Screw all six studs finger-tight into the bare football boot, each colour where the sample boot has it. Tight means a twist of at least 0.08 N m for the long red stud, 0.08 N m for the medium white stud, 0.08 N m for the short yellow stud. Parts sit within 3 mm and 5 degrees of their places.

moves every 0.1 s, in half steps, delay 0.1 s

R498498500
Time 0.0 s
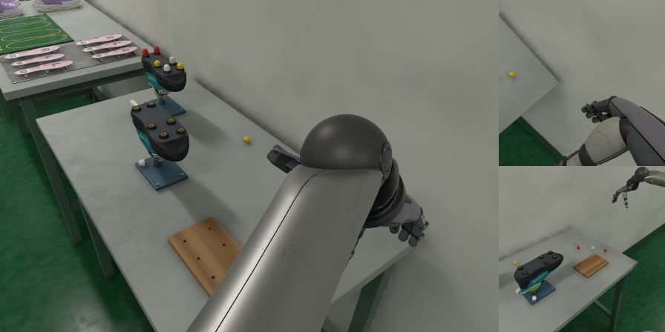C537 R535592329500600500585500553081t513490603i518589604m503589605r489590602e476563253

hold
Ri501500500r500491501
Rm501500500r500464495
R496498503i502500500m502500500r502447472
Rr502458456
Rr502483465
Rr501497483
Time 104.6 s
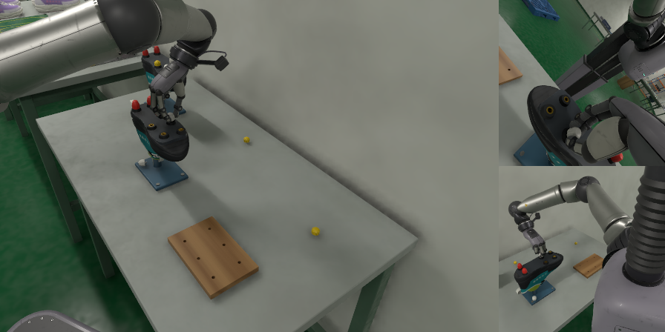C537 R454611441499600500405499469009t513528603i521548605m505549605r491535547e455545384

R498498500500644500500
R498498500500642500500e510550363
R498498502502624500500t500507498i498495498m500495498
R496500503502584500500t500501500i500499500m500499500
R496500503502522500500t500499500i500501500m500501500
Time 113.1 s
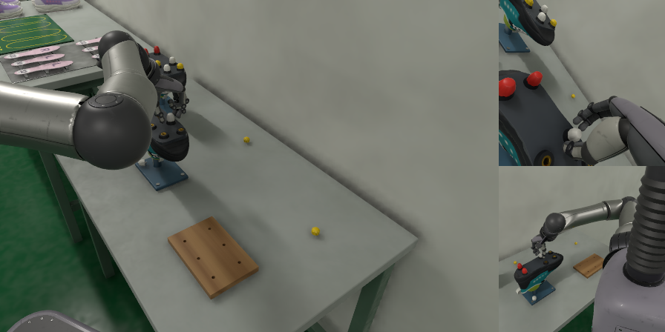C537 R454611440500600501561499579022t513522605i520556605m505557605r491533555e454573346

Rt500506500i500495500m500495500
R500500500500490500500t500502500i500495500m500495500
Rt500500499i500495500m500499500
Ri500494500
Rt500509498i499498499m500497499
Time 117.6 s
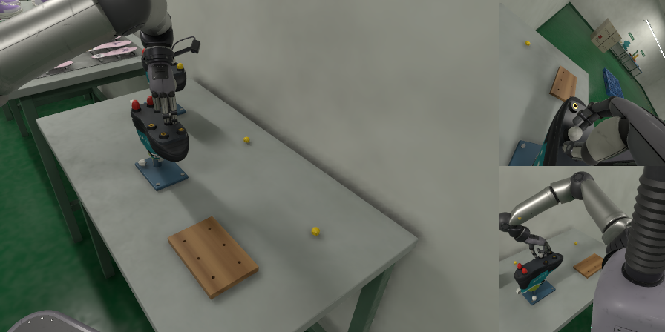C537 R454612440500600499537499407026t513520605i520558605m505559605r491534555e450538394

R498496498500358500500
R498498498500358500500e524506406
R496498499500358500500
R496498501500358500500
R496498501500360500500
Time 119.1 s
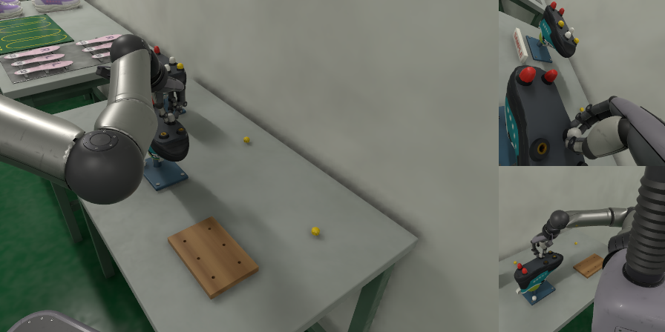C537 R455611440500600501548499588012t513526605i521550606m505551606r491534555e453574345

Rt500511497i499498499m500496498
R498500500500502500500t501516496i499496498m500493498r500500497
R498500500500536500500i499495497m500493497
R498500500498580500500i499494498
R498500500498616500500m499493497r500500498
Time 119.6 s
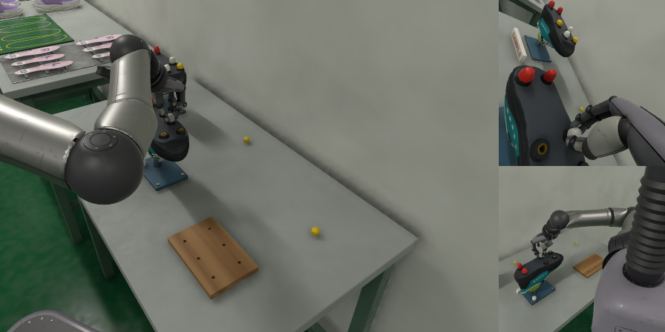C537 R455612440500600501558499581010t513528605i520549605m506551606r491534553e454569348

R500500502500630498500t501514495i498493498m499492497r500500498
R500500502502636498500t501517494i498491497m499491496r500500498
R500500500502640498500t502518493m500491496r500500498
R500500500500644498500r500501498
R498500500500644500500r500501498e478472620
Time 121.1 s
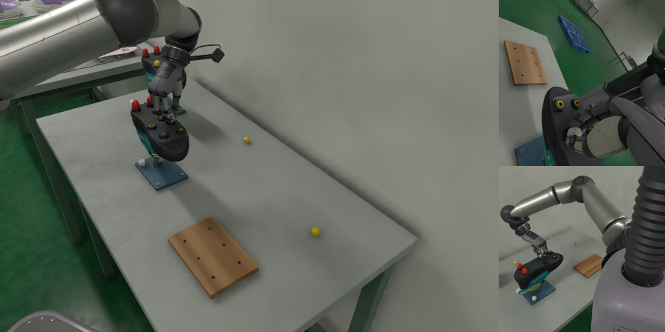C537 R454612441499600499434499425009t513528605i521549605m505550605r491536547e453545391

R496498499500644500500
R496498501500642500500e523526384
R498498500500642500500
R498498498500642500500
R496500501500620502500t501509497i499496498m500496498
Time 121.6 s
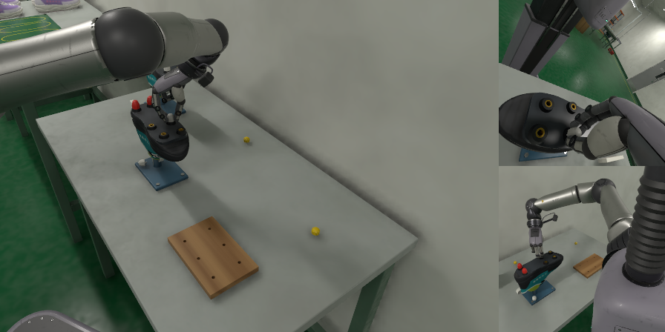C537 R455612441500600500407500537009t512529604i521549606m505551605r491536547e457551366

R496502503500580502500t501500500i500499500m500499500
R496504503500516502500t501498500i500502500m500501500
R498504502500446500500t501498500i500503500m500503500
R498502502500394498500t501497500i500504500m500504500
R497500505500368500500t500494500i500508500m500507500r500499502
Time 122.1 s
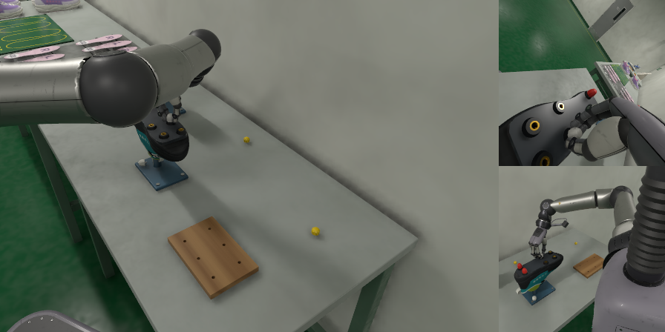C537 R455612440499600500412499548014t513526605i521551605m505553605r491536547e457551365

R496498503500362502500t500495500m500506500r500498505
R494498503500362502500i499504500m500503500r500498505
R496498501500362500500r500499505
R496498501500362500500m500499500r500500504
R498498500500362500500
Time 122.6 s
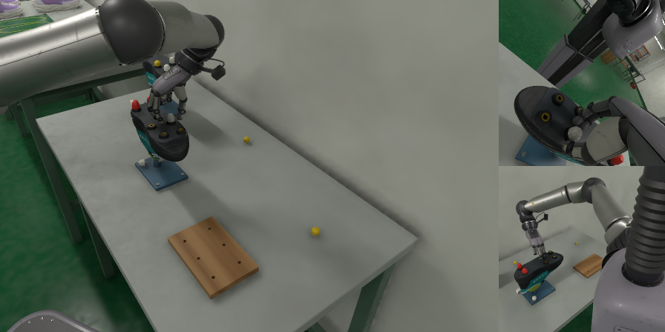C537 R454612441499600500415499447026t512520605i520558605m505559605r491534553e453545390

R498498500500362500500
R498498500500362498500
R498498500500362498500e482466515
R498498498500364498500
R498498498500364500500
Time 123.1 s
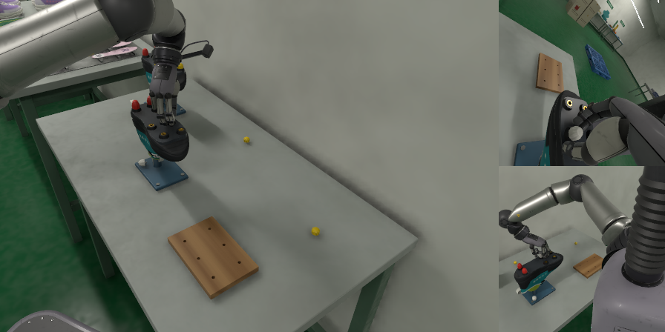C537 R454613440500600499507499400026t512520605i520558605m505558605r491534555e449539396

R498498498500364500500
R498498498500362500500
R496496501500384500500t500506500i500495500m500495500
R494496501500422498500
R496498501500460498500t500506500i500494500m500495500
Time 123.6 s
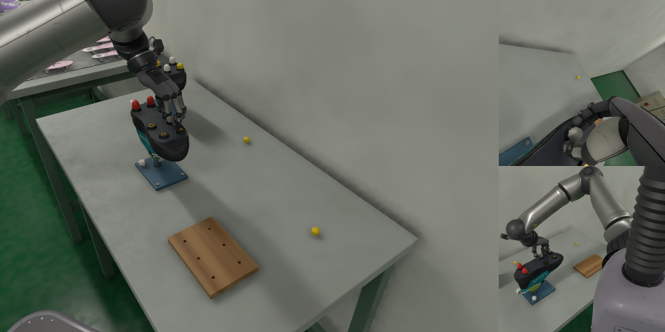C537 R454612439501600500589499455018t513524605i520555606m505555605r491534555e451536386

Rt500505500i500494500m500495500
Rt500505500i500494500m500495500
Rt500501500i500497500m500499500
Rt501508497i499497498m500497498
Rt501515495i499494497m500494497r500500498
R498500500500522500500t501514495
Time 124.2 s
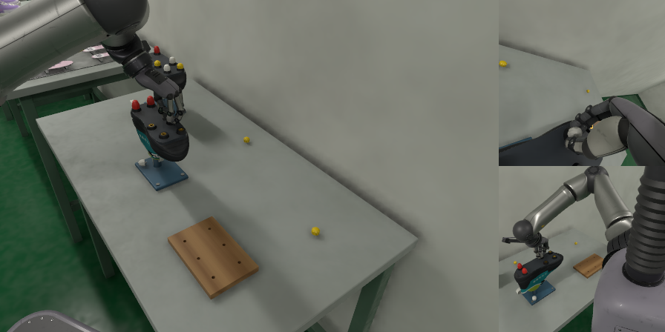C537 R454612439501600500592499461011t513527605i520550605m505552605r491534555e451536385

R498498500500560500500t501512496r500500498
R498498500500594500500r500500498
R498498500500612500500r500500498
R498498500500616500500t503514495m499493496r500500498
R498498500500618500500t503515495i498494498m499492497r500500498
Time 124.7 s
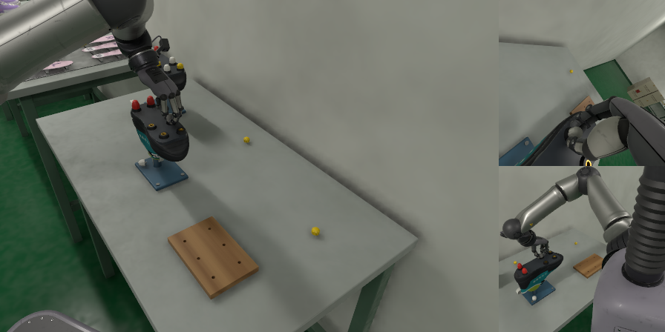C537 R454612440501600499557499418010t511528604i521549605m506552605r491534551e449537394

R498498500500616500500t504517494i498493498m499492497r500501498
R496498499500616500500r500501498
R496498499500616500500m499491496r500501498
R496498499500616500500r500501498
R496498499500596500500
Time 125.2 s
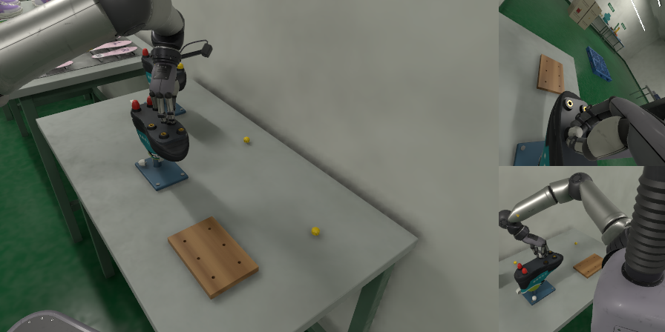C537 R454612441500600499470499405010t512528604i520550605m505551605r491535548e450542396

R496498501500556500500t504514495i498494498m500493497r500501499
R496498501500522500500t506516494i498494497m500492496
Rt506517494i498493497m500492496
hold
hold
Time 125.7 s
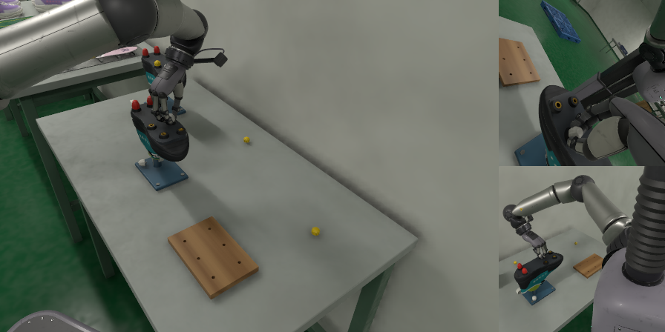C537 R454612441499600498439498421009t510529604i520549605m505552605r491536547e451543395

R494498499502510500500t508525489i498488496m500487494
R494498499502522500500t509534481i497483492m500482490
R494498499500530500500i496483492
R494498497500532498500t509534481m501484492
R493496495500532500500t509531483i494483492m503493497
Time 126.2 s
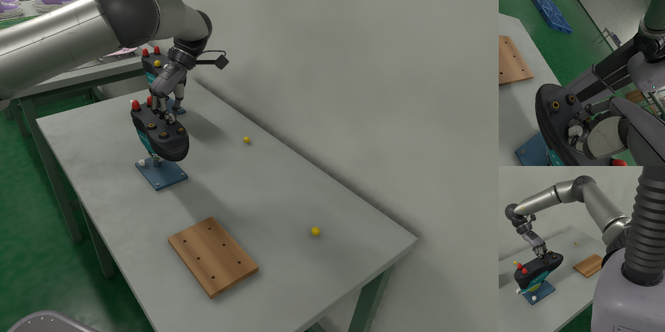C537 R454613441499600499427498432004t511531603i519551605m501544602r491536547e452543393

R491496495500532500500t508530484i498481492m503494497
R491498495500532500500t507529485i498481492m503496498
R495498493500534500500t504527487m501498499
R495498493500534500500t504523490i493485494m501499500
R495498493500532500500t504521491i499485495m500501501
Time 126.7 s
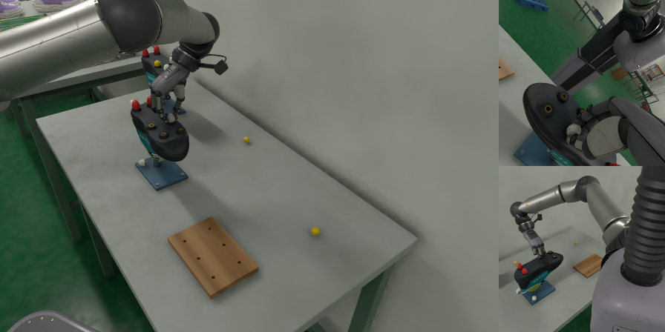C537 R454612442498600499411498455006t513529604i518552606m505544603r491536547e454544389

R497498492500532498500t504521491i500486495
R497498492500532498500t504520492m500502501
R495498493500532500500t505518493i497486495
R495498493500532500500
R495498493500532500500
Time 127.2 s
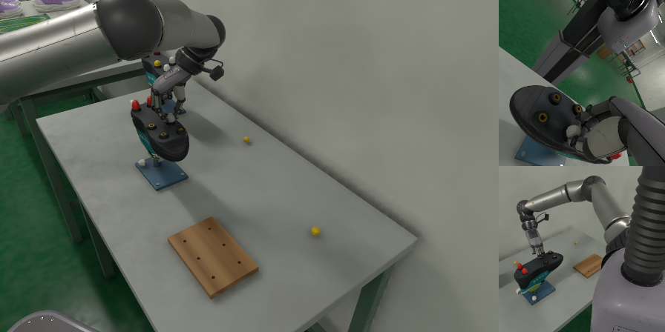C537 R454612442498600500402498480007t510529604i520550606m504546603r491536547e455545383

R495498495500532498500t508519493
R495498495500532498500
R495498495500532500500
R497498494500534500500
R495498497500534500500t512519493i498488495
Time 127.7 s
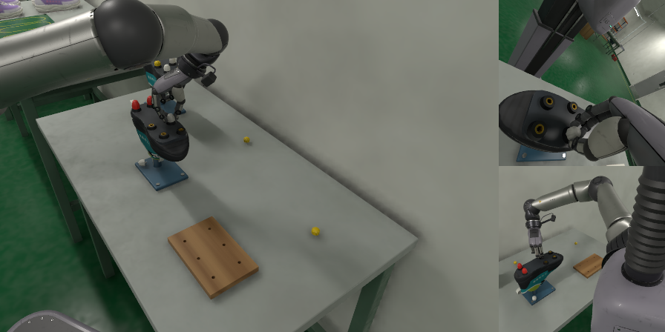C537 R454612441498600500400498506007t507529604i520549605m505547604r491536547e456546377

R495498497500534498500
R495498497500532498500
R495500497500532498500t515519493
R495500497500532498500
R495500497500534500500
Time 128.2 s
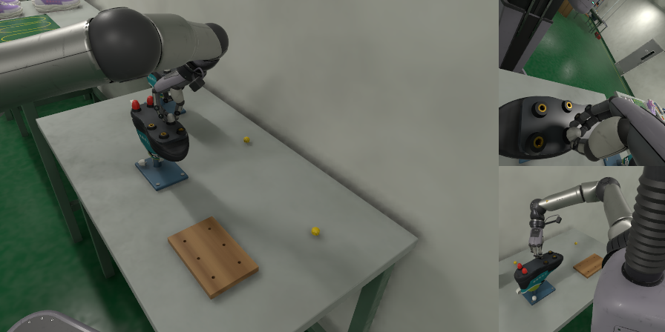C537 R454612441499600500404499528006t505530603i521548605m505547603r491536547e456547370

R495500497500534500500t509517494i497493497m500495498
R495498495500532500500
R495498493500532498500
R495498495500532498500t509516495i498491497m500494498
R495498495500532498500t510517494i498490497
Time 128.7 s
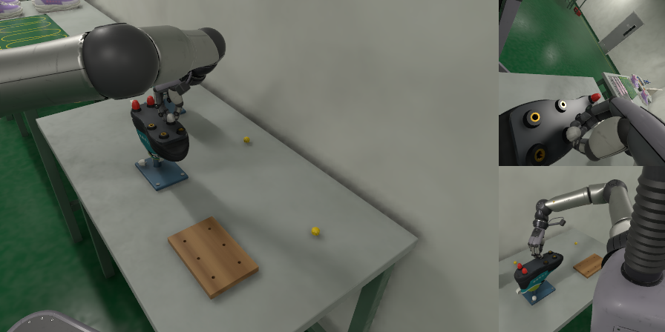C537 R454612441498600500415498553003t504532602i520548605m505547604r491536547e457550362

R495498495500532498500
R495498495500530498500e499536462
R495498495500522498500t511513496i498493497m499495497
Rt511510498i498494498m499496498
Rt511508498i499495498m500496498
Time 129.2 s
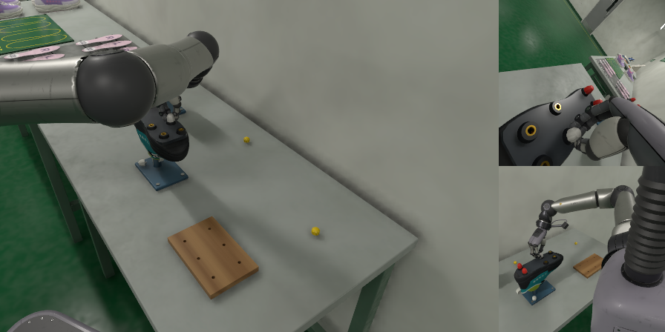C537 R455612441498600500427498569002t502533602i520548605m505548604r491536547e456555356

Rt512508499m500497499
Rt512507499i499495498
hold
R495496495502494498500t511502500i499499499m500500499r500499502
R497492494502490498500t511498501i499502500m500502500r500498505
R507482493500482498500t509488502i500510500m500511501r500499505
R522470487500474498500t510488502i500510500m501511501r500499505
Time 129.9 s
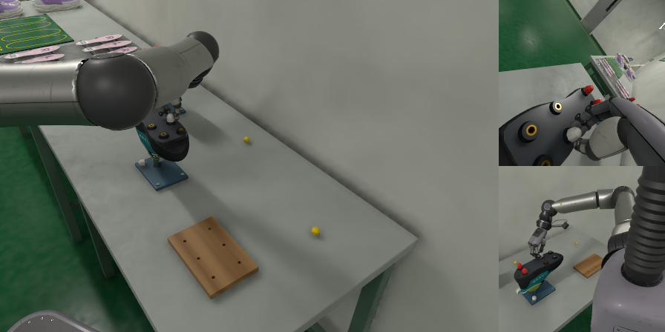C537 R455612441498600501425498567009t506529603i520551605m505550605r491535550e456554357

R549466477500458498500t507490500i499509499m501509500r500499504
R574470466502440498500t502496500i499504500m500503500
R595486453502418498500
R603500444502402498500i500499500m500499500
R601512440502388500500i500498500m500499500
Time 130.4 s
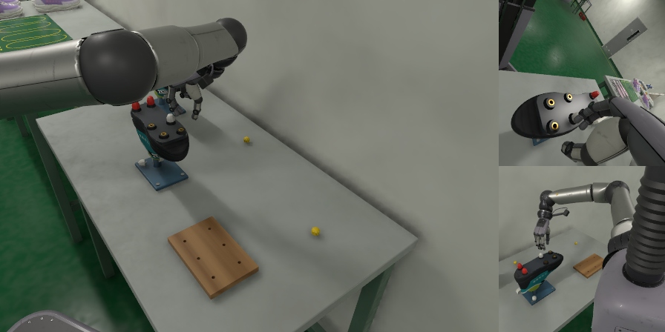C537 R469607433499600501405499530029t513519604i520561605m505560605r491534555e457548368

R597522440502382500500
R591530443502378498500
R587536444500376498500
R585542442500374498500
R585544442500372498500
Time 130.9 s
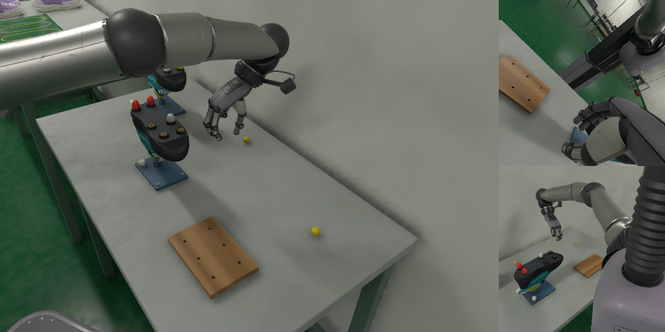C537 R492614419498600502424500435028t513519604i520559605m505559605r491534555e456552388

R585546442499372496500
R585548442499372496500
R585550442499374496500
R587552444500376498500
R590556447500378498500
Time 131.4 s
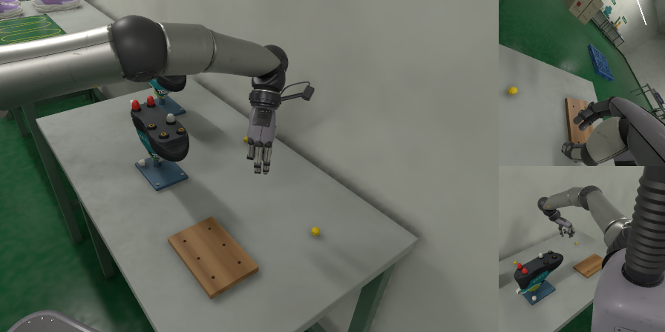C537 R509624407497600501500501400028t513519604i520559605m505559605r491534555e457553383

R590560451499382496500
R585564456499396496500
R576566461500410498500
R560560470500432498500
R547550475500448498500
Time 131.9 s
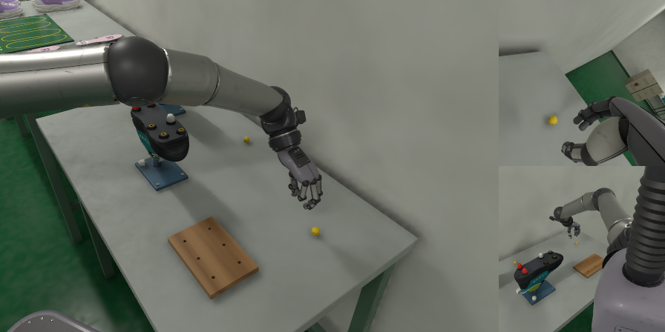C537 R528638396498600499571501430028t513519604i520559605m505559605r491534555e459559373

R532536486502466498500
R519526491502478498500
R508514497
hold
hold
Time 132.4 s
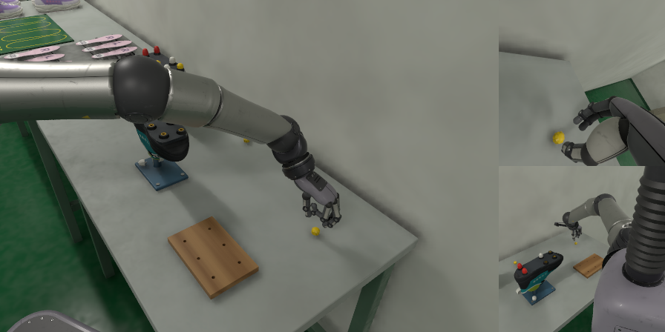C537 R534645393499600499585501447028t513519604i520559605m505559605r491534555e459562372

hold
R498516500
R498532502
R498542502t500505499i500498499m500498499
R498538502t500503500i500497500m500497500
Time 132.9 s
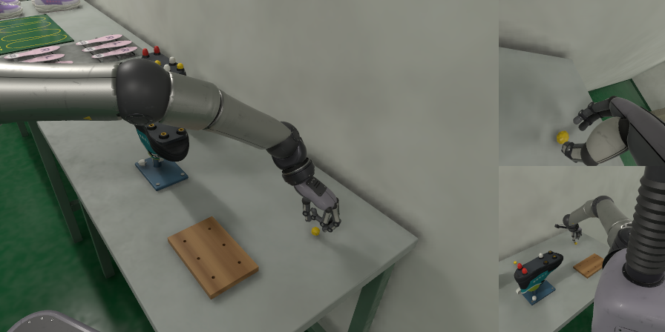C537 R535650394499600499585501447026t513520604i520558605m505559605r491534555e459565375

R498528500t500504500i500496500m500496500
R498518500t500503501m500496501
Rt500503500i500496500m500495500
R498502500t500504500i500496500m500495500
Rt499505500m500495500
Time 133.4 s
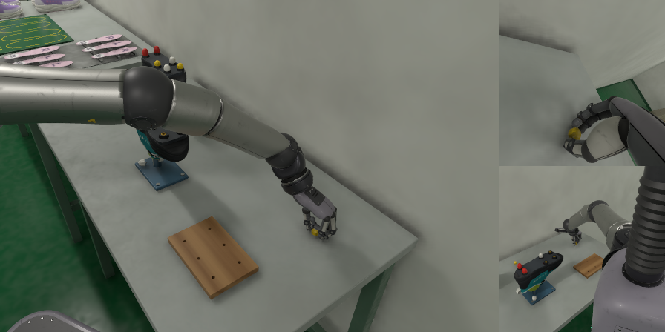C537 R535654394499600499585501447014t513526605i520552605m505552605r491534555e459568378

Rt499502500i500496500m500497500
Rt500499500m500500499
R494496501i500496500
R484484504t500504499i500501500m500498499
R469468508t500510497i500499499m500496499r500500499
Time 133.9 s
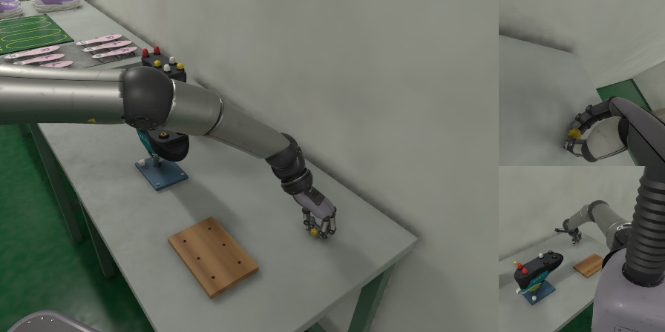C537 R533653394499600499585501447013t513525605i520550605m505551605r491534555e459567377

R444450518t501512497i499498499m500495499r500500497
R423436529t501509498i499497499e498442438
R404424539500494500500t501509498i499496499m500493498r500500498e491448422
R393418547500488500500t500510497i499495498m499492497r500500498
R390416551500480500500t500511496r500500498e485478421
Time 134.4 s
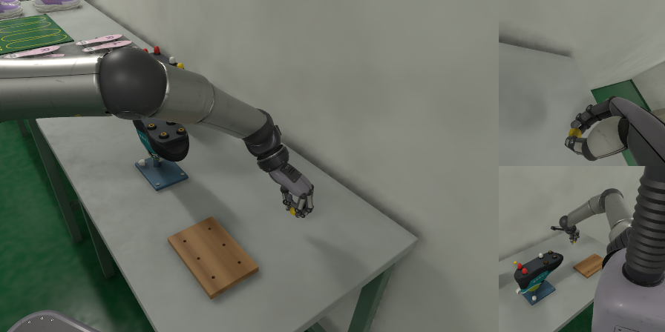C537 R515638402499600499587500450010t513527605i519549605m505551606r491534551e458556362

R392414553500476500500r500500498e482446458
R394410553500472500500r500501498e474396500
R395408547500470500500e458354530
R389412545498470500500r500501498e442346546
R383420546498468502500e425352559
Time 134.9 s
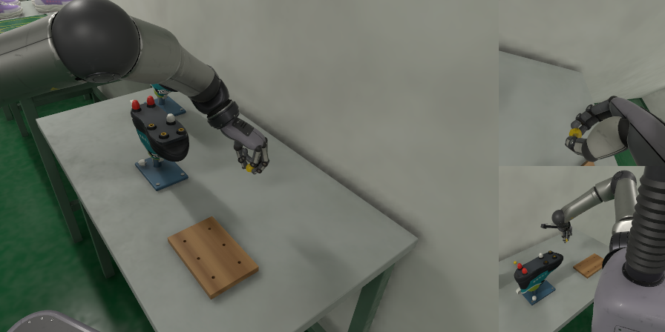C537 R494621412501600500595499469010t513527604i519549605m505551606r491535549e450534361

R376430551498466502500e412366568
R372440554500466502500t500511497m500493496r500501499e401380574
R366450556500468500500e409408559
R365458559500470500500
R370468556500472502500
